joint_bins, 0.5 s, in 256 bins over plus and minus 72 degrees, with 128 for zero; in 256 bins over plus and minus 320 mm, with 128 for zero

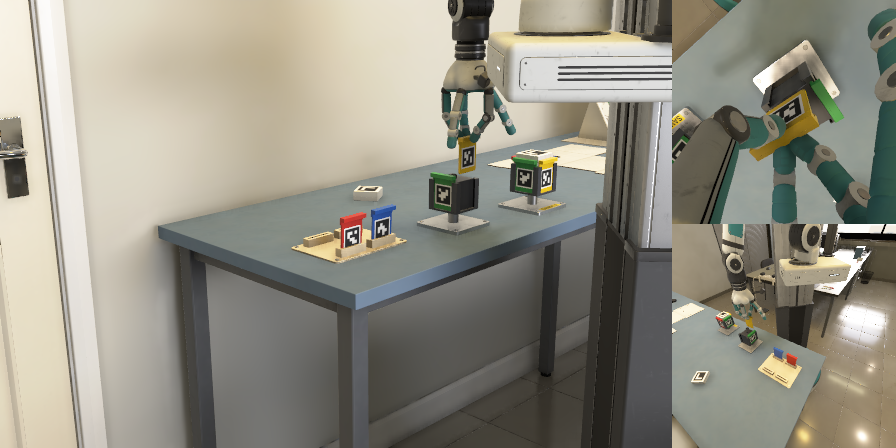R joints 69 24 138 -1 19 -27, 180 -317 1012, -1 1 -100, 76 -66 -2, 7, tips 0 -12 145, 89 -29 145, 6 10 146, -6 10 146, -97 -32 142. Torso joints 862. Base. Camera 277 1360 1292, 10 -96 -27, -100 -10 -2

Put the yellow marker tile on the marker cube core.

129 132 126 132 127 123 24 128 128 128 128 128 128 128 128 128 128 128 128 128 128 128 128 128 128 128
